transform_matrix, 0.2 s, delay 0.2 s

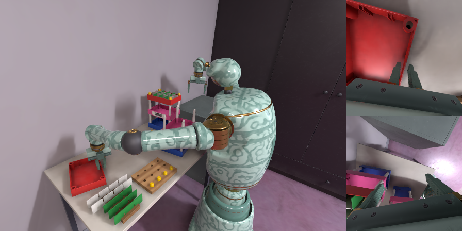R 398 -384 303, 0 0 -100, -94 -34 0, 110. L 643 359 34, 0 0 -100, -52 -85 0, 20. Base. Camera 4 827 679, 39 -82 -42, -89 -45 4
right matrix: 0.344 -0.939 -0.003 0.398 -0.939 -0.344 0.004 -0.384 -0.005 0.001 -1.000 0.303; gripper: 0.110
left matrix: 0.852 -0.524 0.001 0.643 -0.524 -0.852 0.000 0.359 0.001 -0.001 -1.000 0.034; gripper: 0.020
base: 0.000 0.000 0.000

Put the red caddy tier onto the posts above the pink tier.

right matrix: 0.344 -0.939 -0.003 0.398 -0.939 -0.344 0.004 -0.384 -0.005 0.001 -1.000 0.302
left matrix: 0.852 -0.523 0.003 0.642 -0.523 -0.852 0.000 0.360 0.003 -0.002 -1.000 0.023
